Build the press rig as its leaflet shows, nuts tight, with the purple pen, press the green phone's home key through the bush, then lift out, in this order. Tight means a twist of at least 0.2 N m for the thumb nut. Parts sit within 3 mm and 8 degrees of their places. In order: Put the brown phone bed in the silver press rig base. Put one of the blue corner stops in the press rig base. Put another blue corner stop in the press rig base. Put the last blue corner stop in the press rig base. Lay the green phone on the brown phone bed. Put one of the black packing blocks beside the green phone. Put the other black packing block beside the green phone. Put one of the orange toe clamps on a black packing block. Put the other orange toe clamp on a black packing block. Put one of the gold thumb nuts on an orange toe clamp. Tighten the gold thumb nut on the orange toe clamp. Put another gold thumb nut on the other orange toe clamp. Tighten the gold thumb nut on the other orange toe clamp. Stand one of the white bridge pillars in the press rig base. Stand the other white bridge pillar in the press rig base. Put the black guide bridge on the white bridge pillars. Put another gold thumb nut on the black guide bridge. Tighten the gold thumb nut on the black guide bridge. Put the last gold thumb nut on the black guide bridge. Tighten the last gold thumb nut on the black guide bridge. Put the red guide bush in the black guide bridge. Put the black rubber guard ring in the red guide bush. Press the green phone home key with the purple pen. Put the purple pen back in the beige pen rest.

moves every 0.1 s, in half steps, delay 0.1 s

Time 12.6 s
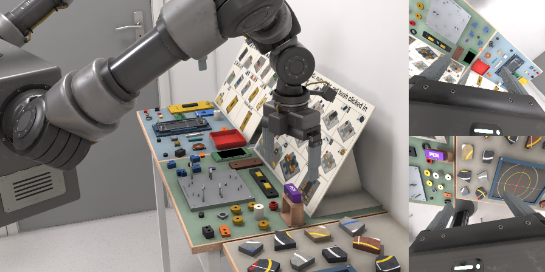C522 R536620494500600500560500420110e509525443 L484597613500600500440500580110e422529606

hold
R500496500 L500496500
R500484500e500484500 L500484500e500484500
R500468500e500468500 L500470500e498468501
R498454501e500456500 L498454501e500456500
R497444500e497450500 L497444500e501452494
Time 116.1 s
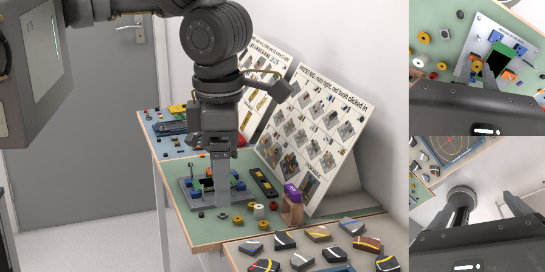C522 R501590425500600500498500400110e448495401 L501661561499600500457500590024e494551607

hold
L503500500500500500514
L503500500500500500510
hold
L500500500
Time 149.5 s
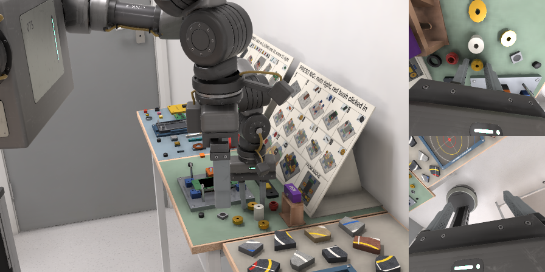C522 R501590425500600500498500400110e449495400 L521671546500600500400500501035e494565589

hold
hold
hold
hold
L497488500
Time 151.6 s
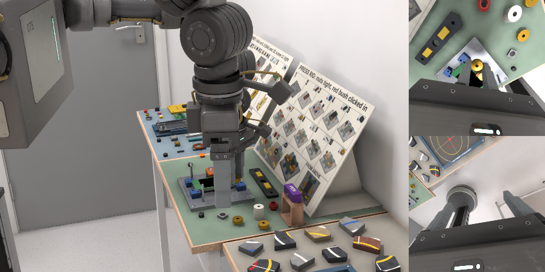C522 R501590425500600500498500400110e448495400 L511658561501600500438500421024e492561611

L486498522501460502500
L486496522500460500500
L485496523500460500500
L485496523500460500500
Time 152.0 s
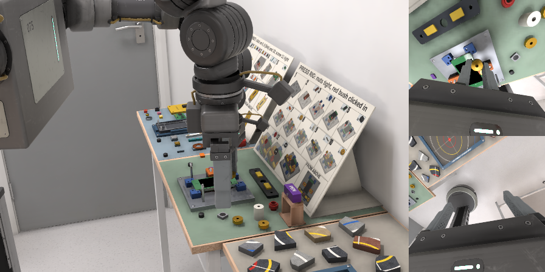C522 R501590425500600500498500400110e448495400 L507657566500600500466500406024e490562618

L485496521500460500500
L485496521500460500500
L484498522500460500500
L485498523500460500500
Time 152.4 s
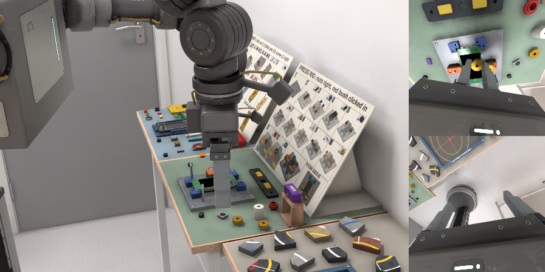C522 R501590425500600500498500400110e448495400 L504657570500600500494500400024e488563623

L485496523500460500500
L485494523500460500500e492488523
L485494523500460500500e496474518
L485494523500460500500e494476522
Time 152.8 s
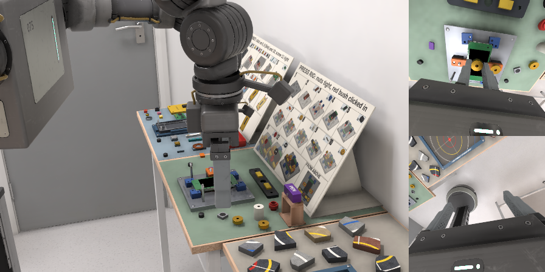C522 R501590425500600500498500400110e448495400 L502656574501600500519500402024e486563627

L485496523498460501500
L484498522498460501500
L484498522501460502500
L484498522501460502500
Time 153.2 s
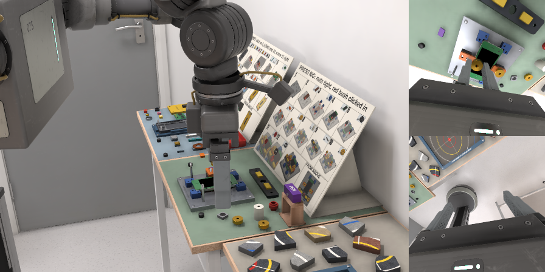C522 R501590425500600500498500400110e448495400 L498655579500600500546499411024e484561632

L486500522500460500500
L487506519500468500500
L491514514500478500500
L493516507500486500500
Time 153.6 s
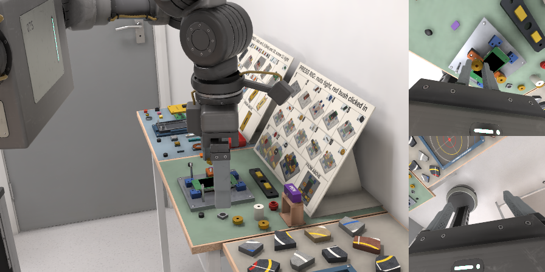C522 R501590425500600500498500400110e448495400 L496656583500600500566500425024e482562636

hold
hold
L500498500
hold
hold
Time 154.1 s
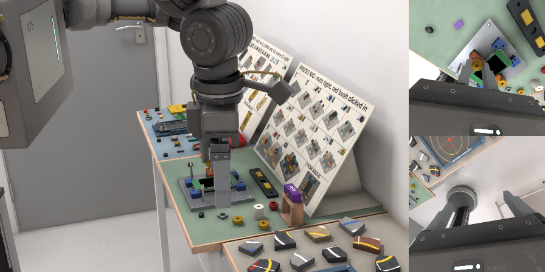C522 R501590425500600500498500400110e448495400 L495658584500600500570500428024e481564637

L500502500
L500504497
L500508497
L500510497
L500512500
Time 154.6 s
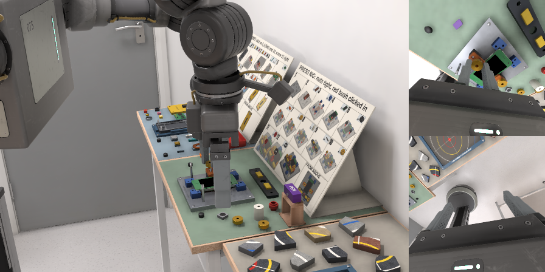C522 R501590425500600500498500400110e448495400 L495659583500600500570500428024e481564636

L500510500
hold
L500500500
hold
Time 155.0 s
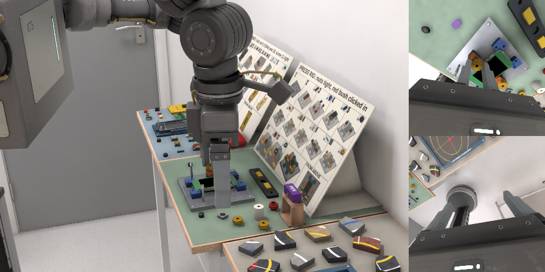C522 R501590425500600500498500400110e448495400 L495660583500600500570500428024e481565636

hold
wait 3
L498500501500540500500
L500500500500582500500
L500500500500604500500
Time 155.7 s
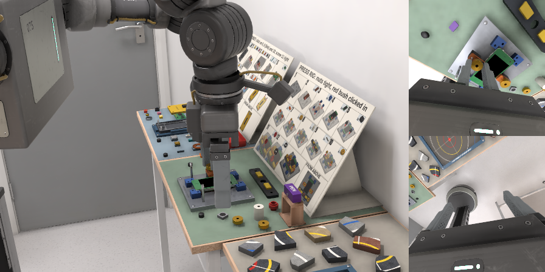C522 R501590425500600500498500400110e448495400 L495660583500600500556500417024e481565636

L500500500500606500500
L500500500500606500500e505484496
L500498500500606500500
L502498499500606500500
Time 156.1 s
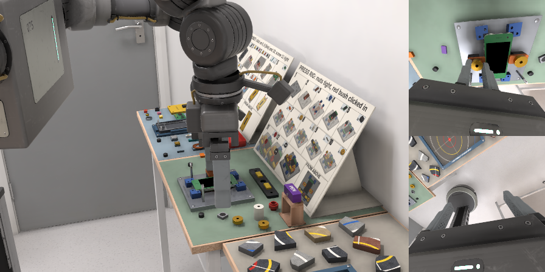C522 R501590425500600500498500400110e448495400 L495660583500600500486500401024e482563635

L502498499500608500500
L502498499500606500500e507480493
L500498500499608498500
L500498500499606498500
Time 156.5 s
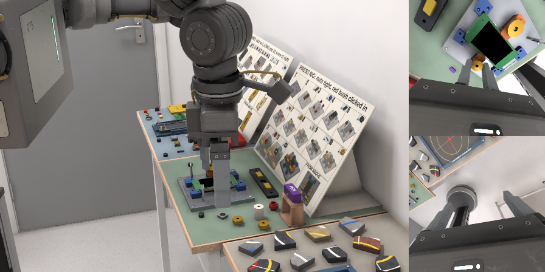C522 R501590425500600500498500400110e449495400 L495660583500600500422500437024e483560634

L499498498500606500500
L499498498500606500500
L499498498500604500500e506484491
L499500498500604500500
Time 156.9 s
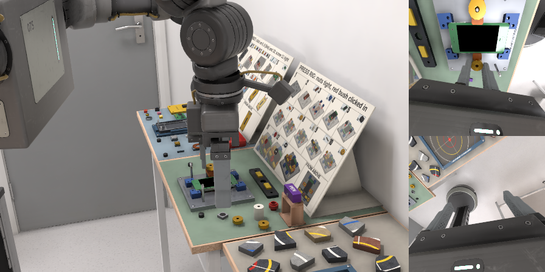C522 R501590425500600500498500400110e448495400 L495660583500600500400500507024e484558633

L499500498500606500500
L499500498500606500500
L497500500500600500500e506482488
L497500500500566500500
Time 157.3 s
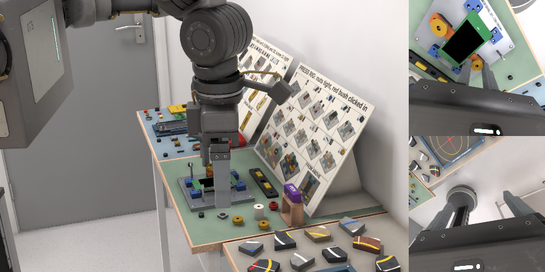C522 R501590425500600500498500400110e449495400 L496660583500600500437500577024e485554631

hold
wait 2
L497500500500500500514
L497500500500500500510
hold
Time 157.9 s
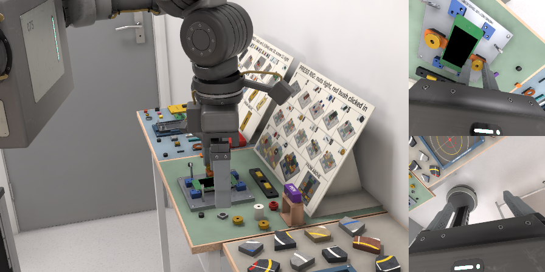C522 R501590425500600500498500400110e449495400 L496660583500600500447500585024e486553630

hold
hold
hold
L500500500500492500500
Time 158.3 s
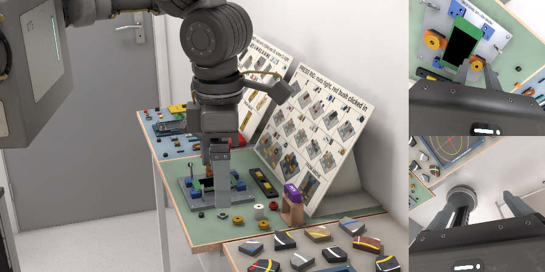C522 R501590425500600500498500400110e449495400 L495660583500600500447500585034e486553630

L500500500500454500500
L500500500500414500500
L501500502500390500500
L501500502500384500500
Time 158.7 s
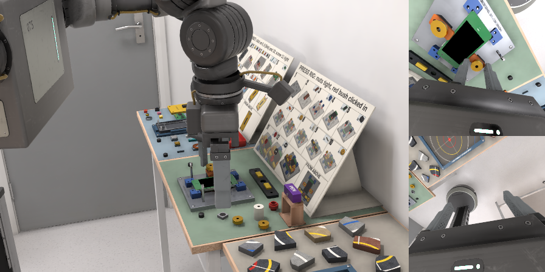C522 R501590425500600500498500400110e449495400 L495660583500600500419500558034e485554631

L500500500500384500500
L499500498500386500500e496514505
L500500500500386500500
L500500500500386500500
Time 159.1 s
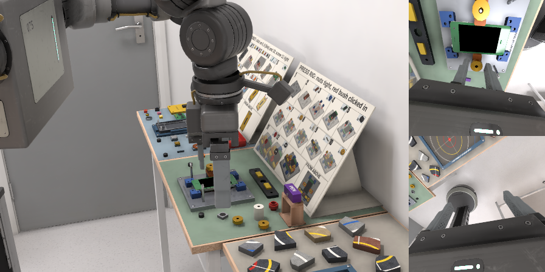C522 R501590425500600500498500400110e448495400 L495660583500600500404500471034e484558633

L498500501500386500500
L498500501500384500500e496508505
L500500500500384500500
L499500498500386500500
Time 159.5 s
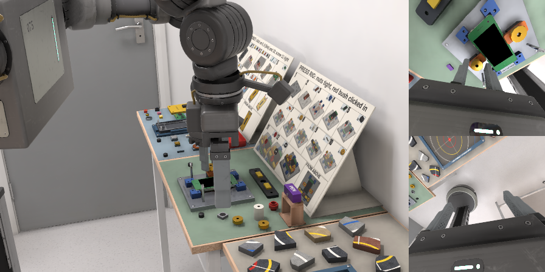C522 R501590425500600500498500400110e448495400 L495660583500600500446499416034e483561635

L499500498500386500500
L500500500502386499500
L500502500500384500500
L500500500500386500500e497512502
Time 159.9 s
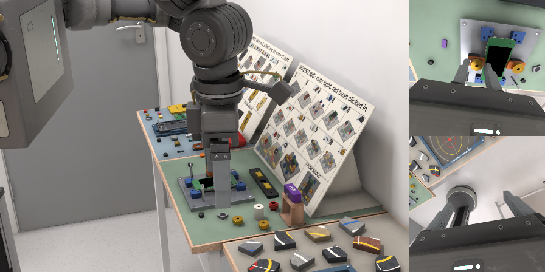C522 R501590425500600500498500400110e449495400 L495661583500600500532500405034e482565636

L498500501500384500500
L500500500500384500500
L498502501500384500500e497510502
L500500500500386500500e503492498
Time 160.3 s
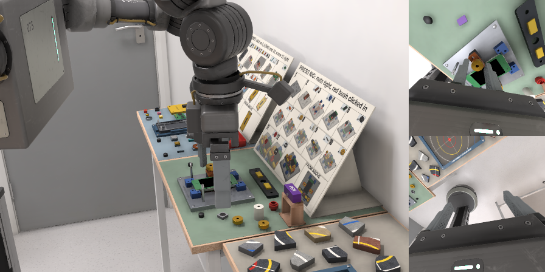C522 R501590425500600500498500400110e448495400 L495661583500600500591500458034e481567637

L499500498500386500500
L500500500500384500500e500500500
L500500500500386500500
L500500500500384500500e503492498
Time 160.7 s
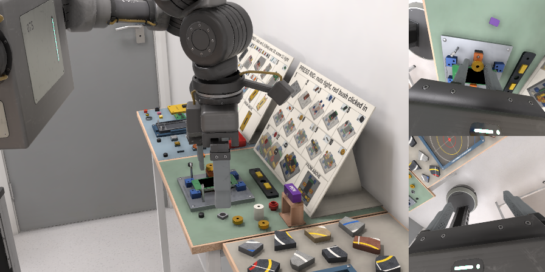C522 R501590425500600500498500400110e448495400 L495661583501600500593499536034e481567636

L498500501498384501500
L500498500498394501500e500498500
L500500500500430500500
L500500500
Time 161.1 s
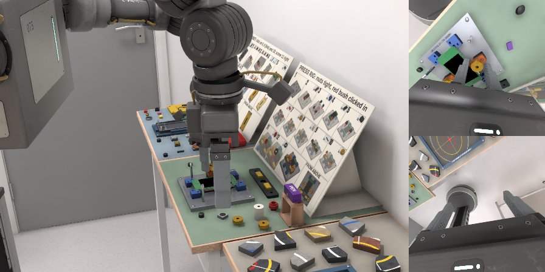C522 R501590425500600500498500400110e448495400 L495661583500600500552500586034e481567636

L500500500500494500500
L500500500500500500466
hold
hold
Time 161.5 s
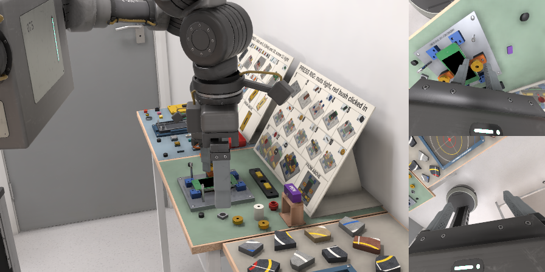C522 R501590425500600500498500400110e448495400 L495661583500600500546500589031e481567636

hold
L497500500500508500500
L497500500500546500500
L497500500500588500500
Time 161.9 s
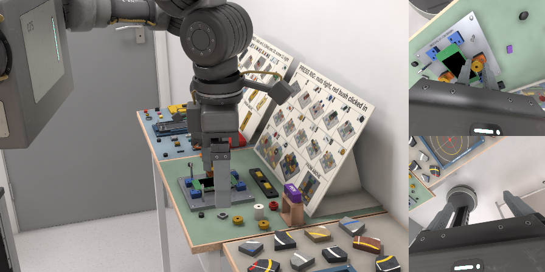C522 R501590425500600500498500400110e448495400 L495661583501600500556499583025e481567636

L497500500500612500500e505486494
L497500500501616502500
L496500498501618502500
L496498498500616500500e505486494
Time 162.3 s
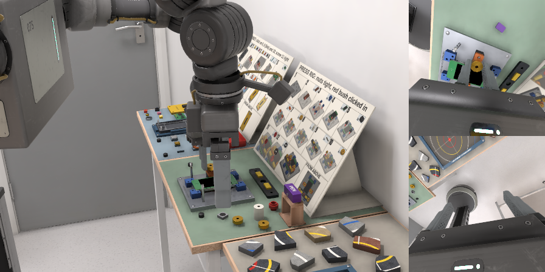C522 R501590425500600500498500400110e449495400 L495661583500600500596499528025e482564636

L496500498500618500500
L497500500500618500500
L497500500500618500500e505484494
L496500498500616500500
